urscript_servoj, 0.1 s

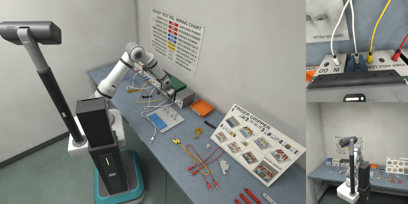R joints 73 39 107 6 14 -11, 243 -566 57, 13 -31 -94, 93 37 0, 12. Torso joints 519. Base. Camera -780 -143 1015, 71 -19 -68, -25 -97 1
servoj([1.2687, 0.6849, 1.8697, 0.1127, 0.2441, -0.1850])
rq_move(226)
set_torso([0.519])
set_base([0.000, 0.000, 0.0000])

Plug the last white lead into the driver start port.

servoj([1.2714, 0.6805, 1.8762, 0.1184, 0.2422, -0.1931])
rq_move(189)
